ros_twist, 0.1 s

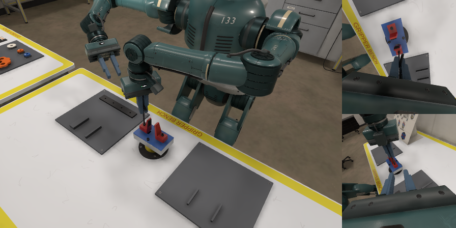R 398 -204 1021, 34 80 -50, 92 -39 0, 25. L 429 -44 966, 0 0 -100, 87 -49 0, 4. Base. Camera 825 345 1459, -60 -42 -68, -59 80 3

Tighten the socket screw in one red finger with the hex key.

right_twist: {linear: {x: 0.000, y: 0.000, z: 0.000}, angular: {x: 0.00, y: 0.00, z: 0.00}}
right_gripper: {position: 0.025}
left_twist: {linear: {x: 0.000, y: 0.000, z: 0.005}, angular: {x: 0.00, y: 0.00, z: -0.23}}
left_gripper: {position: 0.000}
cmd_vel: {linear: {x: 0.000, y: 0.000}, angular: {z: 0.00}}
